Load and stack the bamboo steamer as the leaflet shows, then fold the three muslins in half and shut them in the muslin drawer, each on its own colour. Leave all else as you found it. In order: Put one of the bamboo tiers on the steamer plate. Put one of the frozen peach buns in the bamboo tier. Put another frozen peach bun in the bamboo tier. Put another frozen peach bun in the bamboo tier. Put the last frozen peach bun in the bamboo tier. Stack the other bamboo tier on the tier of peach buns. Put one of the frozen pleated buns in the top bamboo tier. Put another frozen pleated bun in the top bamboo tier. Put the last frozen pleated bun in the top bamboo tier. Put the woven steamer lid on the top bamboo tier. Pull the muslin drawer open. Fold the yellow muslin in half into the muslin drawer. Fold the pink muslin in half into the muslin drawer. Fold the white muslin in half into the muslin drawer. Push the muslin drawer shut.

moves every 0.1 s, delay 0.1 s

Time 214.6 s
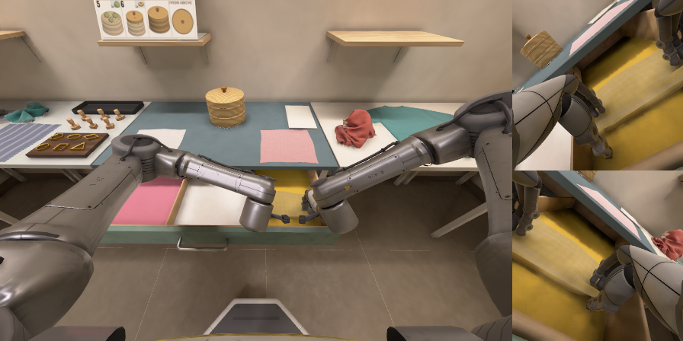C546 R551649338500599512500488599031t512514636i525562635m507562635r489562631e613541316 L505649340499599511499511401055t509510633i525439635m506439635r489438631e426571329 E500546

Rt498487499
Rt498487498
Rt499490497
hold
R500498499
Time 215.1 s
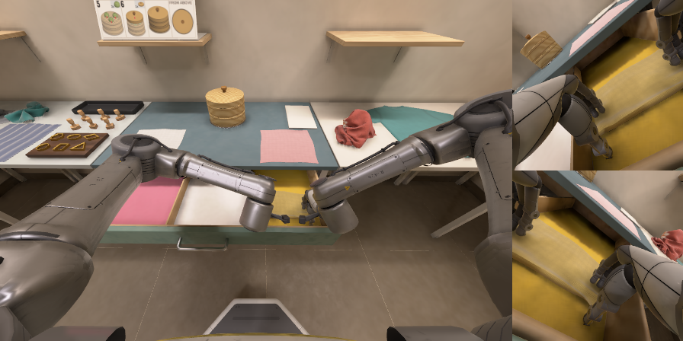C546 R551649338500599512500488599054t509492633i525562635m507562635r489562631e613541316 L505649340499599511499511401055t509510633i525439635m506439635r489438631e426571329 E500546

R500495499t500499500 L499495500
R500489499 L499489500
R499478499499500500500e501478497 L499478501
R499467500e503467494 L500469502499500499500
R499459502499500500500e504462490 L499460503
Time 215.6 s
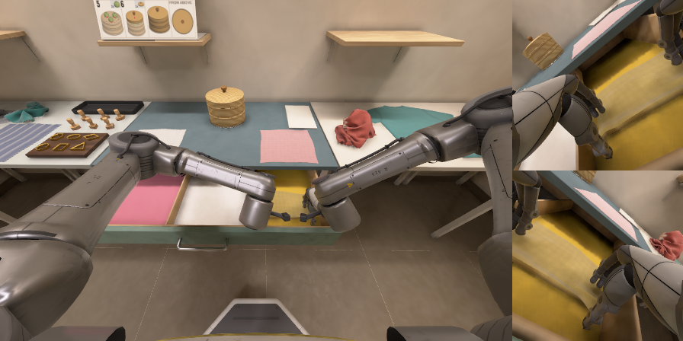C546 R551644338500599511500489599056t509490633i525561635m507562635r489562631e613537315 L504644340499599511499511401055t509510633i525439635m506439635r489438631e425569330 E500546

R499455504498500500500e505458486 L499455504498500500500
R500453509 L500452509
R501453515498500500500 L501451515498500500500
R501457521 L502456520
R502461525 L504462524499500500500
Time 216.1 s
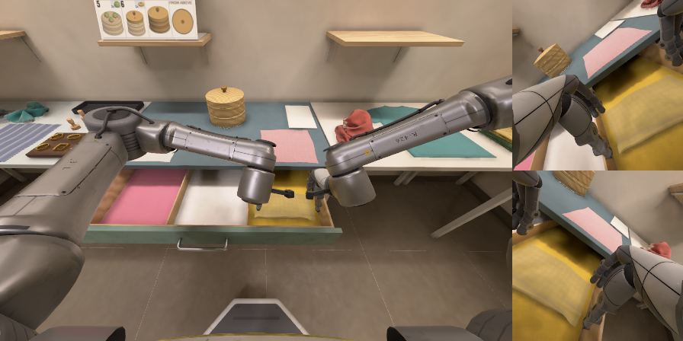C546 R552620343500600508500492600055t509490633i525561635m507562635r489562631e617513305 L505620345500600508500508400055t509510633i525439635m506439635r489438631e421550331 E500546

R503468530499500500500 L504469529499500500500
R503474535 L505474534499500500500e498489499
R503478541498500500500 L506478539499500500500
R504481545 L507482543499500500500
R506485547499500500500e490495504 L506485547
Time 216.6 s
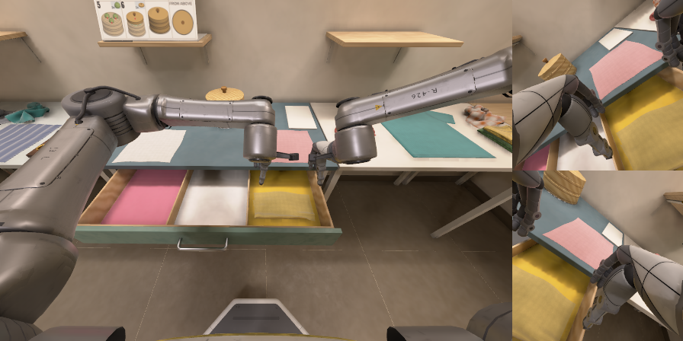C546 R553607360500600506500494600055t509490633i525561635m507562635r489562631e616505302 L508607362499600506500506400055t509510633i525439635m506439635r489438631e422543331 E500546

R508488546e489499507 L506489549500500499500
R508492546500500500500 L504493548500500499500
R507496546 L503496546500500499500
R507501546500500501500 L502501545
R507503546 L502504547
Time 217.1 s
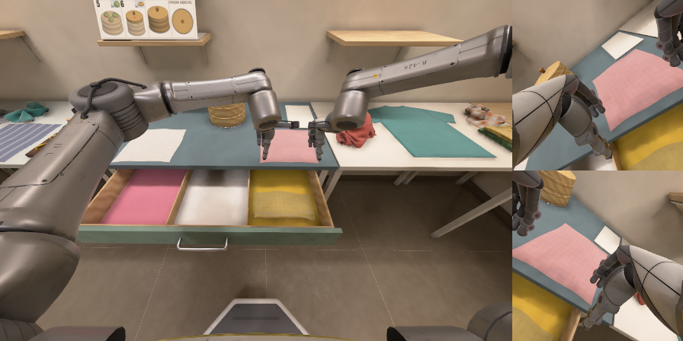C546 R557602382500600504500496600055t509490633i525561635m507562635r489562631e612505305 L511602384500600503499503400055t509510633i525439635m506439635r489438631e426542332 E500546

R506505546500500500500 L502506547500500500500
R505506545 L502508546
R503507541 L502509542
R502509534 L501509535
R501508524501501500500 L501506525
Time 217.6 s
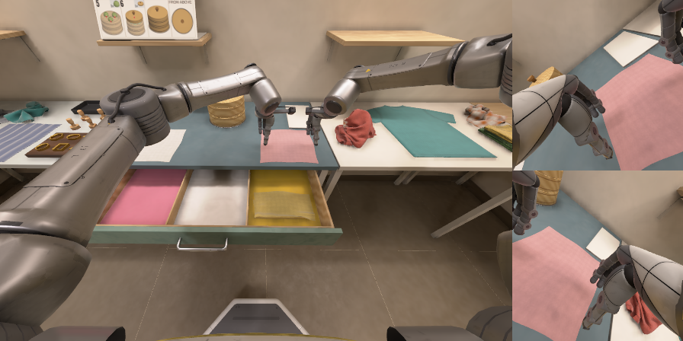C546 R560605407500600503500497600055t509490633i525561635m507562635r489562631e604518316 L513606410499600502499502400055t509510633i525439635m506439635r489438631e440547333 E500546

R500505514 L500504514
R499502505 L500502505
hold
R498500498 L499500499
R499500498500500500500
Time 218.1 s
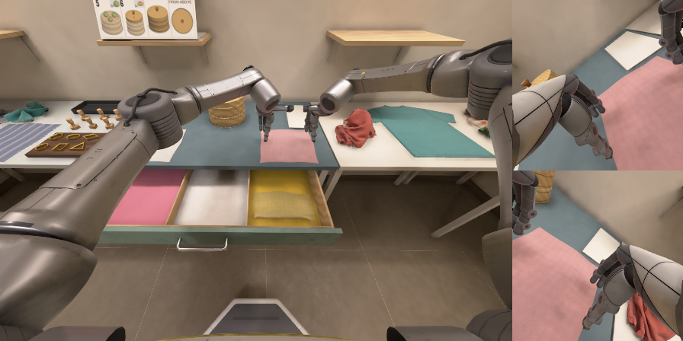C546 R561607413499600503500497600055t509490633i525561635m507562635r489562631e603521318 L513607416500600503499503400055t509510633i525439635m506439635r489438631e443548333 E500546

hold
R499499499
R498499498t501504501i500502500m500502500r500502500 L499498497t501495501i500498500m500498500r500498500
R497499493t501507501e497498501 L497498492t501491501
R496498485t502510500 L496498485t502489501
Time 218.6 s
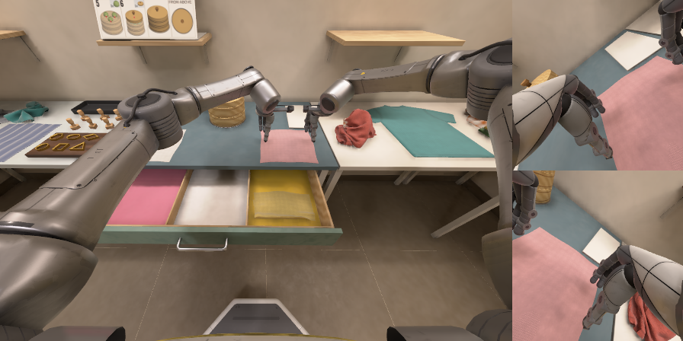C546 R560607413499600503500497600055t509491633i525562635m507562635r489562631e603522318 L513607416500600503499503400054t509509633i525439635m506438635r489438631e443548333 E500546

R491498474t502510500 L493498474t502490500
R488499463t502510500 L491499464t502490500e474501499
R486499455t502510500 L489499455499500500500t502490500e470501498
R487499451t502510500 L489499450t502490500
R489499450t502510500 L490499449t502489500
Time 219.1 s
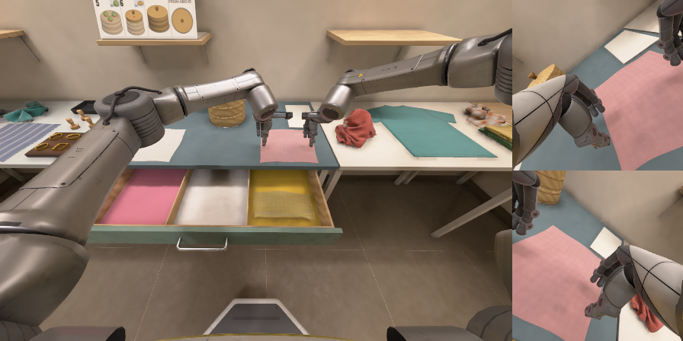C546 R556607399499600504500496600040t511507634i525563635m507563635r489564631e604512314 L510607402500600504500504400039t512492634i525437635m506437635r489436631e431547333 E500546

R491501449t502510500 L492500450t502489500
R492501452t502511500 L494501453t502489500
R493503454t502511500e505492492 L494503454t502489500
R496509454498500499500t502511500 L494509453498500500500t502489500
R499516453497500499500t502511500 L496515454497500500500t502489500
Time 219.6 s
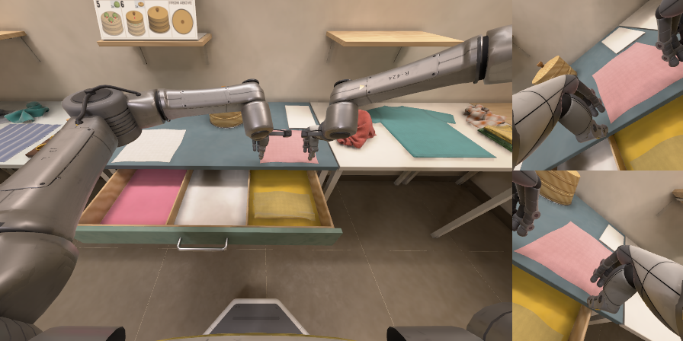C546 R552608376499600504500496600023t514524634i525563635m507563635r489564631e609506308 L506608378500600504500504400022t514475634i525437635m506437635r489436631e420545331 E500546

R500527457497500500500t502511500 L498526459496500501500t500497500
R500536464497500500500t500506499i499496499m500498499 L501536467t500494498i499504498m500502499
R500544478496500500500t500500501i499500500m500499500 L501545480496500501500t500499500i500499500m500499500
R499546490495499499500t500501500i500501500e490529520 L500549492495500500500t500497501i500499501m500499500e503534499
R498548497495500500500t500505499i500498500m500499500e487531521 L499551498495500500500e503536497
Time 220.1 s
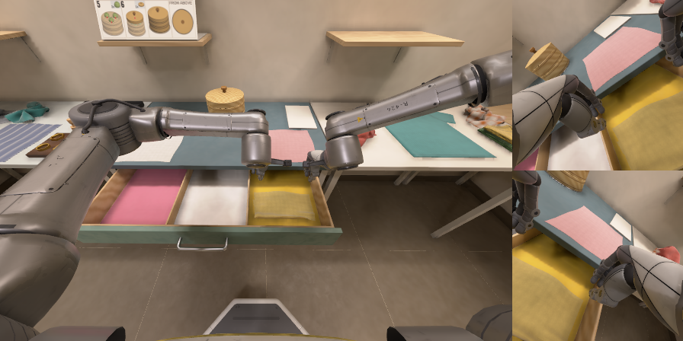C546 R552623357499600500500500600010t516536634i524561635m507562635r489564631e612513309 L505622360500600500500500400010t516464633i524439634m506438635r489436631e419552331 E500546

R499546499496500500500t501515495i499492497m500497498 L499548499496500500500t500499500i500501500m500501500
R500539499t500501500i500501500m500501500 L501539499t500498500i500500499m500501500
R500529499 L501528501
R499517499i501505502 L501517501500500499500i500499500
R499509499 L500509500m500499500
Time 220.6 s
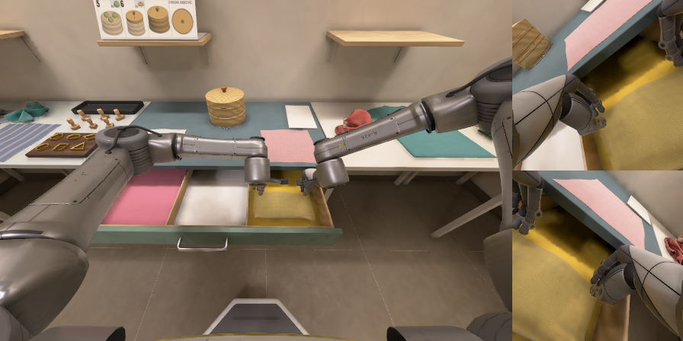C546 R552646356499600494500506600007t517540634i525563635m507563635r489564631e608529317 L506646360499600493500493400009t516462634i525437635m506437635r489436631e422567329 E500546

R498503500 L499503499
hold
R499499499 L499499500
hold
R500499499
hold
L499500499
R499501499 L499502499
